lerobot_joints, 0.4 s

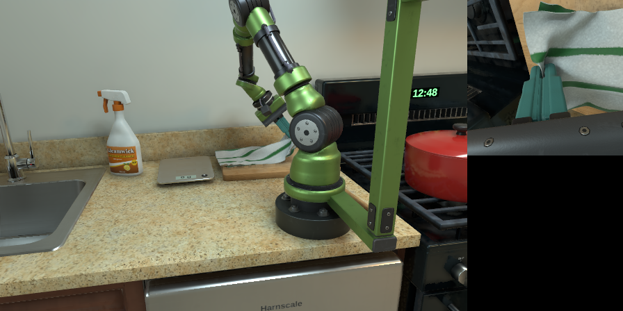R joints 47 31 -40 111 -40 62 7, -63 -379 108, -62 3 -78, 78 -4 -62, 3. Camera 271 681 394, -13 -94 -31, -99 15 -4
{"j1.pos": 46.7, "j2.pos": 31.3, "j3.pos": -40.4, "j4.pos": 110.9, "j5.pos": -39.6, "j6.pos": 62.3, "j7.pos": 7.3, "grip.pos": 4}

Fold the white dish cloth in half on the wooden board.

{"j1.pos": 53.4, "j2.pos": 37.4, "j3.pos": -39.5, "j4.pos": 113.9, "j5.pos": -36.2, "j6.pos": 48.7, "j7.pos": 11.0, "grip.pos": 5}
